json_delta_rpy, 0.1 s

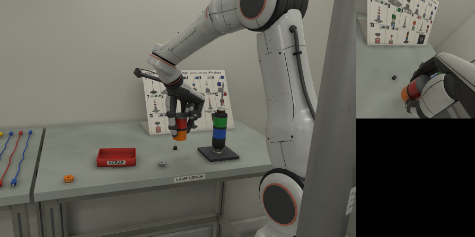R 634 -148 113, 0 -1 -100, 36 -93 1, 42, tips 22 35 176, 33 99 177, 9 98 177, -15 61 79, -31 59 72. Camera -215 487 461, 77 -57 -28, -58 -81 4

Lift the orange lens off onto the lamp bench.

{"arm": {"position": {"x": 0.5, "y": 0.9, "z": -18.2}, "grip": 0.19}}
